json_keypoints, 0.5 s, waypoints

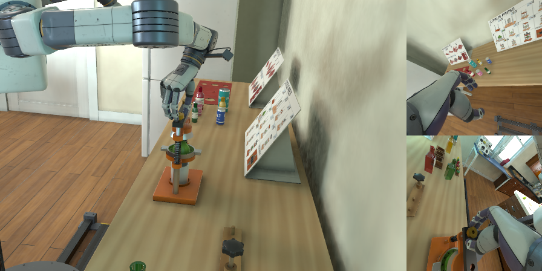R 447 -294 274, -1 1 -100, -89 -46 0, 31, tips 15 23 124, 24 69 126, 6 70 125, -10 40 66, -21 39 60. L 471 328 383, 0 0 -100, -100 0 0, 52, tips 15 -13 124, 24 -80 125, 7 -80 125, -10 -40 66, -21 -39 60. Base. Camera 34 -1243 636, 43 82 -38, 90 -44 7
{"right": {"points": [448.3, -294.9, 394.3, 470.1, -282.3, 274.2, 424.6, -306.1, 274.5], "thumb": [15.2, 23.2, 124.4], "index": [23.7, 69.2, 125.7], "middle": [6.2, 70.1, 125.1], "ring": [-9.8, 39.9, 66.1], "little": [-21.2, 39.2, 59.7]}, "left": {"points": [470.1, 327.6, 502.7, 434.5, 328.2, 382.6, 506.8, 328.1, 382.9], "thumb": [14.7, -12.8, 124.4], "index": [23.8, -80.0, 125.4], "middle": [6.6, -80.1, 125.3], "ring": [-9.7, -40.2, 65.7], "little": [-21.0, -38.6, 59.9]}, "base": [0.0, 0.0, 0.000]}

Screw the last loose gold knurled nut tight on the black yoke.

{"right": {"points": [448.3, -294.9, 395.3, 459.9, -289.1, 275.3, 434.8, -299.2, 275.4], "thumb": [15.3, 30.5, 124.4], "index": [23.9, 64.2, 125.0], "middle": [6.2, 61.2, 125.1], "ring": [-9.8, 40.1, 65.6], "little": [-21.2, 39.5, 59.2]}, "left": {"points": [470.1, 327.6, 502.7, 434.4, 328.2, 382.6, 506.9, 328.1, 382.9], "thumb": [14.7, -12.9, 124.4], "index": [24.3, -79.9, 125.4], "middle": [6.5, -80.2, 125.2], "ring": [-9.8, -40.1, 65.5], "little": [-20.7, -38.6, 60.0]}, "base": [0.0, 0.1, 0.000]}
